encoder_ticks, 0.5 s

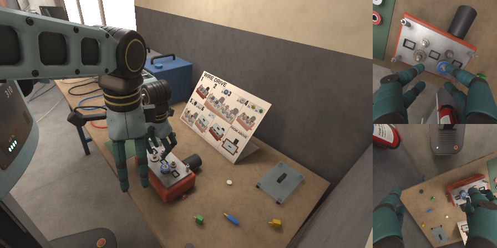R joints -19 146 40 117 -39 74 139, 379 -160 1150, 0 0 -100, 0 100 0, 112, tips 19 -66 131, 19 66 131, -19 66 131, -19 -66 131. L joints 86 21 -87 92 -95 90 27, 471 27 981, 2 -1 -100, 72 -69 3, 35, tips 19 25 131, 19 -26 131, -19 -25 131, -19 25 131. Torso joints 727. Base. Camera 388 -466 1456, 27 76 -58, 95 -29 6
1835,3714,2502,3376,1603,2890,3630,112,19,-66,131,19,66,131,-19,66,131,-19,-66,131,3021,2286,1059,3091,963,3077,2351,35,19,25,131,19,-26,131,-19,-25,131,-19,25,131,727,0,0,2048

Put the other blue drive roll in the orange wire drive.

1835,3715,2503,3375,1603,2890,3630,112,19,-66,131,19,66,131,-19,66,131,-19,-66,131,3006,2552,1071,3361,978,3089,2420,35,19,25,131,19,-25,131,-19,-25,132,-19,26,132,727,0,0,2048
